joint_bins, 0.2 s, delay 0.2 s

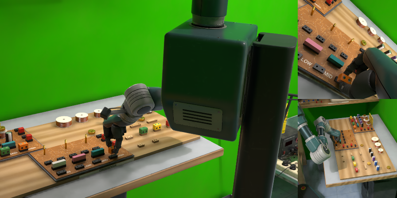R joints 0 51 -37 137 1 -96 84, 359 -207 56, 0 0 -100, 85 -53 0, 4, tips 15 32 124, 17 58 125, 7 45 63, -10 42 56, -22 41 51. Torso joints 785. Base. Camera -150 931 705, 31 -88 -36, -94 -35 4

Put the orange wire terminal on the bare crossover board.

130 124 128 127 128 121 129 0 128 128 128 128 128 128 128 128 128 128 128 128 128 128 128 128 128 128 128
